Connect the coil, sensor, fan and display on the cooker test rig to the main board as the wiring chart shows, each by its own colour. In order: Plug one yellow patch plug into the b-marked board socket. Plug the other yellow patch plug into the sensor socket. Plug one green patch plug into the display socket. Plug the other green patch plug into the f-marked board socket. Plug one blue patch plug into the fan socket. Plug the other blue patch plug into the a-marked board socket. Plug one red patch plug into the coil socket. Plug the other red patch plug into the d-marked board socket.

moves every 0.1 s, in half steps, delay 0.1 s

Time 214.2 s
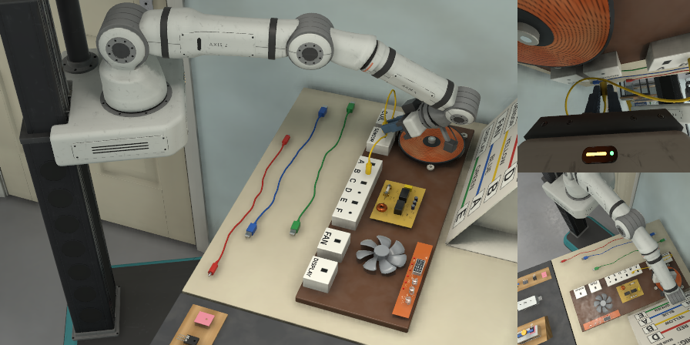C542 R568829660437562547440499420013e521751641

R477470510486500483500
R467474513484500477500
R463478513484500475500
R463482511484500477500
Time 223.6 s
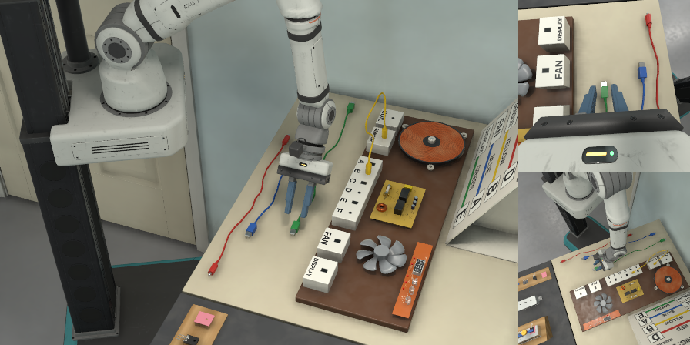C542 R511839594477577441407499535027e507705633

R498538500486498503500
R498532498
R498522500
R500512502
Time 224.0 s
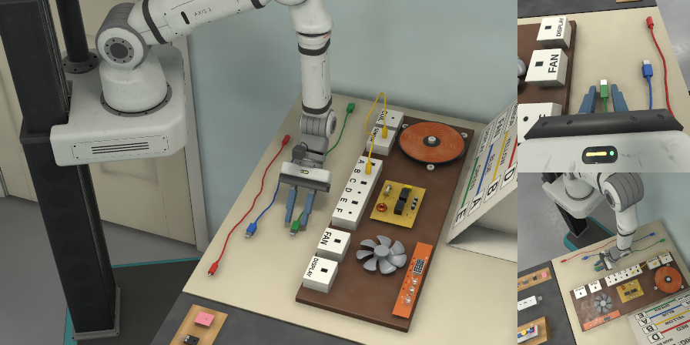C542 R511846594476571434406500534027e512713635

R500504500500500500473
hold
hold
hold
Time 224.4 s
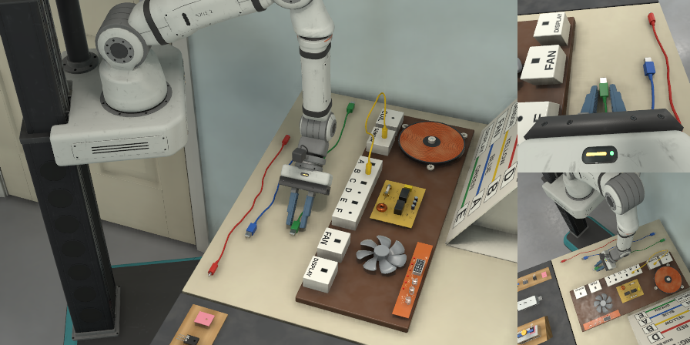C542 R511847594476571434406500534016e512714635

hold
R500492500
R500484500
R500472502
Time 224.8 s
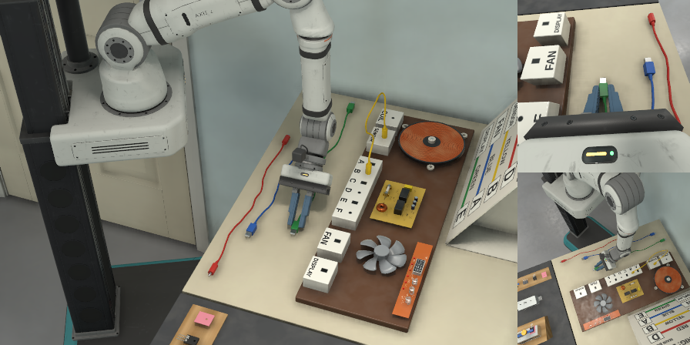C542 R511846594476571434406500534015e511712635

R502464504
R508454505
R513452507
R512458505
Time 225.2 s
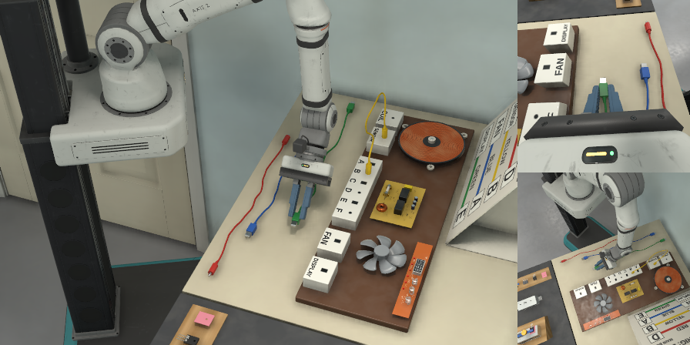C542 R512838595476571434406500534015e507704637

R508468503
R504482502
hold
hold
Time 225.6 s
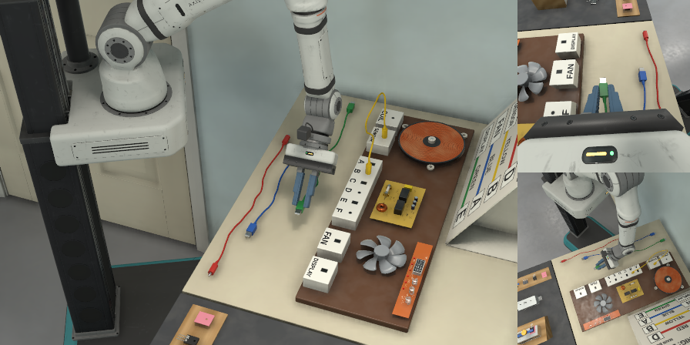C542 R514832596476571434406500534015e505701638

hold
R500494498504500496500
R501488494507498489500
R504484482514494479500
R509486469521494468500
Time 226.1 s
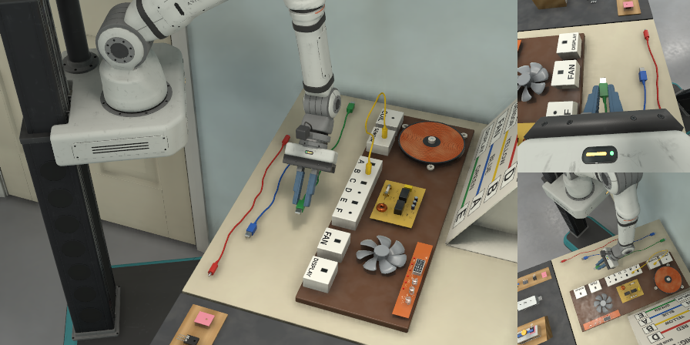C542 R514831595480574436406504533015e502696635

R510488459529496461500
R512490457535498459500
R514490459543500460500
R513492461547500466500
